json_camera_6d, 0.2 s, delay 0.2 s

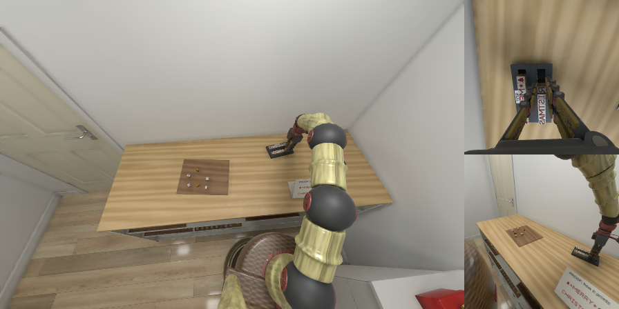R 401 -46 1140, -1 52 85, 28 82 -50, 19. Base. Camera 1833, 0 -55 -84
{"arm": {"position": [0.401, -0.046, 1.140], "rotation": [0.961, -0.229, 0.155, 0.277, 0.824, -0.495], "gripper": 0.019}, "base": [0.000, 0.000, 0.000]}

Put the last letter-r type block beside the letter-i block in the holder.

{"arm": {"position": [0.402, -0.040, 1.145], "rotation": [0.954, -0.249, 0.168, 0.299, 0.843, -0.448], "gripper": 0.013}, "base": [0.000, 0.000, 0.000]}
